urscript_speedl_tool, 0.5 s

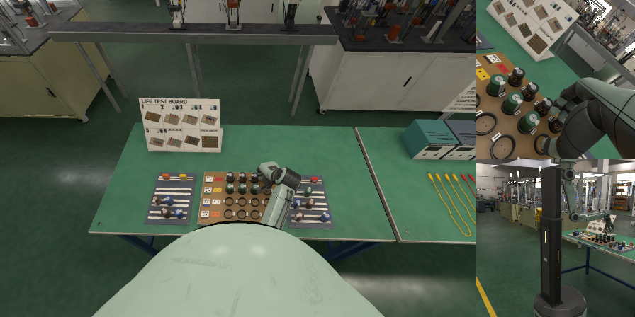R 122 863 468, -1 100 -1, -23 0 97, 45, tips 19 24 149, 31 88 149, 8 88 150, -14 48 80. Base. Head 0 55. Camera 978, 0 82 57, 100 0 0

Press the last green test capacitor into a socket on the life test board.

speedl(in_tool([-0.114, -0.035, 0.001, 0.00, -0.01, 0.67]), a=5)
rq_move(155)
set_thumb([0.000, 0.000, 0.000])
set_index([0.000, 0.000, 0.000])
set_middle([0.000, 0.000, 0.000])
set_ring([0.000, 0.000, 0.000])
set_base([0.000, 0.000, 0.000])
set_head([0.00, 0.00])
